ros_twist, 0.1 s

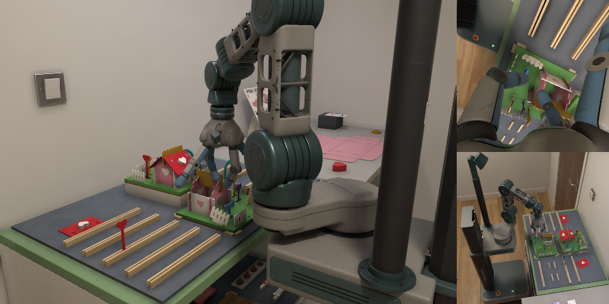R 378 11 139, 3 0 -100, 95 -32 2, 27, tips 0 -23 157, 124 0 139, 0 23 158, -124 0 139. Base. Camera -152 761 470, 54 -80 -27, -83 -56 0

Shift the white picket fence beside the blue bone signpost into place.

twist: {linear: {x: -0.029, y: 0.021, z: -0.035}, angular: {x: 0.05, y: -0.16, z: -1.24}}
gripper: {position: 0.027}
thumb: {thumb_x: 0.000, thumb_y: 0.000, thumb_z: 0.000}
index: {index_x: 0.000, index_y: 0.000, index_z: 0.000}
middle: {middle_x: 0.000, middle_y: 0.000, middle_z: 0.000}
ring: {ring_x: 0.000, ring_y: 0.000, ring_z: 0.000}
cmd_vel: {linear: {x: 0.000, y: 0.000}, angular: {z: 0.00}}
